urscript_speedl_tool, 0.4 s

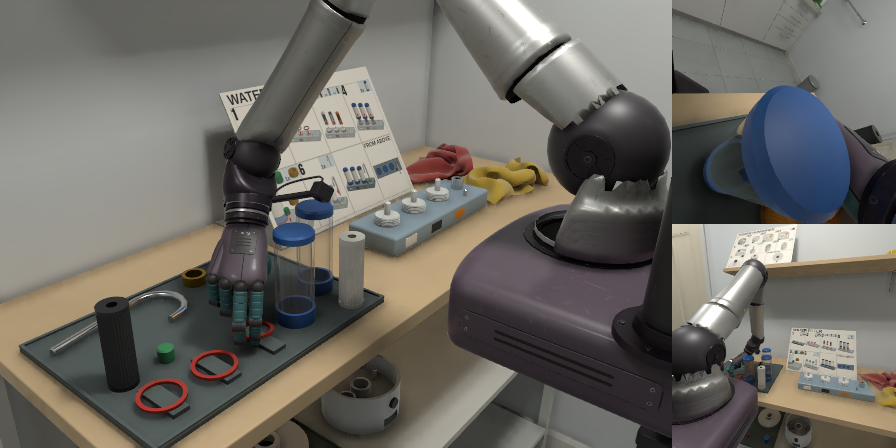R -114 459 721, -6 100 0, -1 0 -100, 44, tips 15 17 124, 24 77 125, 6 76 125, -10 40 61, -21 40 55. Base. Camera 484, 0 39 92, 100 0 0

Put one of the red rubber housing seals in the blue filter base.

speedl(in_tool([-0.002, -0.001, -0.026, 0.00, 0.00, 0.00]), a=5)
rq_move(178)
set_thumb([0.000, 0.002, 0.000])
set_index([0.000, 0.000, 0.000])
set_middle([0.000, 0.000, 0.000])
set_ring([0.000, 0.002, -0.008])
set_little([-0.001, 0.002, -0.006])
set_base([0.000, 0.000, 0.000])
